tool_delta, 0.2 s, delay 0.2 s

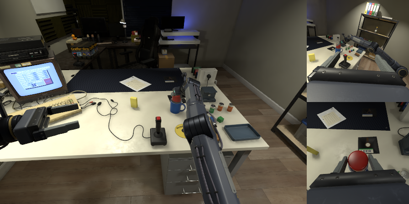R 164 502 787, -16 69 71, 98 0 22, 65. L -239 274 311, 89 7 45, 46 -16 -87, 110. Camera 652, 0 59 81, 100 0 0

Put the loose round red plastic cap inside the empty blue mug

R499498500500500500496 L500500500500500500500
